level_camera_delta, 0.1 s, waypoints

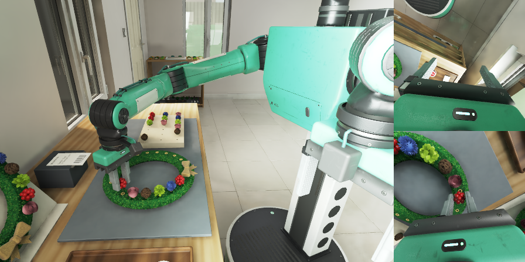R -213 407 511, 0 100 0, -46 0 -89, 28. L 193 232 225, 0 100 0, 35 0 -94, 110. Base. Camera 485, 0 43 90, 100 -1 0

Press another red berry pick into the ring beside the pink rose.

R500507499500500500472 L500500501500500500500 B500500500
